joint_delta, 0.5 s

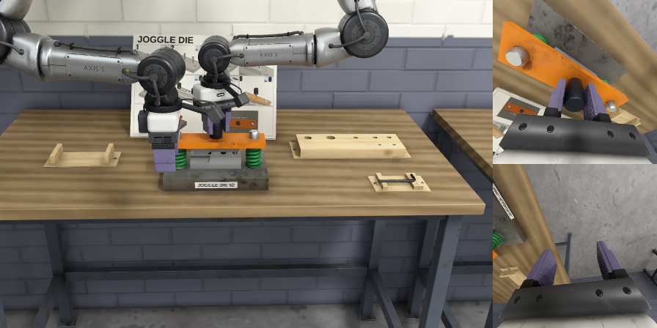R joints 0 32 -58 116 16 -88 -13, 223 -128 173, 1 0 -100, 96 -28 1, 68. L joints 16 20 -113 110 7 -86 -62, 18 31 140, 1 0 -100, 13 -99 0, 31. Torso joints 711. Base. Camera 1181 -300 636, -85 30 -44, 32 95 2

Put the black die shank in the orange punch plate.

L635421333505584529067469 B500500500
